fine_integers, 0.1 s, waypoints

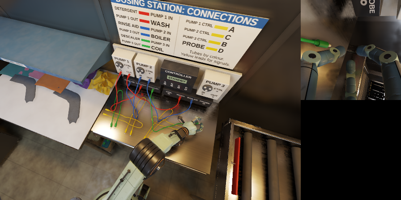R 627 -303 980, 78 -49 -39, -2 -64 77, 23, tips 0 -19 146, 17 10 147, -17 10 147. Base. Camera 199 -141 1909, 44 20 -88, 38 -93 -2
62739,-30271,98023,20732,4403,10054,2289,0,-1943,14644,1701,969,14677,-1682,951,14660,0,0,0

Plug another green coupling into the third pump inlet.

63340,-30186,97593,20997,964,8924,2310,0,-1957,14648,1734,972,14649,-1706,955,14669,8,-15,0
